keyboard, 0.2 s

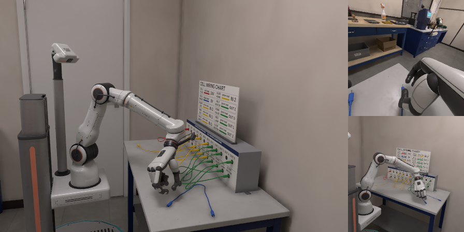R 5 520 959, 27 92 -30, -73 -1 -69, 9, tips 24 45 154, 25 88 156, 9 61 105, -14 57 93, -31 56 85. Base. Camera 573, 1 20 98, 100 -4 0

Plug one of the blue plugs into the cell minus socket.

> d1 r1 w3 e8 x1
